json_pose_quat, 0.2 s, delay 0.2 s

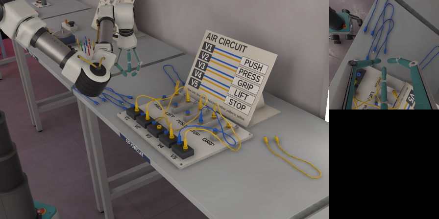R 440 -406 142, 19 16 -97, 83 -55 7, 22, tips 0 -18 199, 15 9 199, -15 9 199. Base. Camera -1042 -1351 902, 78 41 -48, 43 -90 -7
{"arm": {"position": [0.440, -0.406, 0.142], "rotation": [0.026, -0.870, -0.475, -0.125], "gripper": 0.022, "thumb": [0.000, -0.018, 0.199], "index": [0.015, 0.009, 0.199], "middle": [-0.015, 0.009, 0.199]}, "base": [0.000, 0.000, 0.000]}

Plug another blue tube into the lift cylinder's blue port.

{"arm": {"position": [0.472, -0.374, 0.119], "rotation": [-0.010, -0.814, -0.581, -0.012]}}
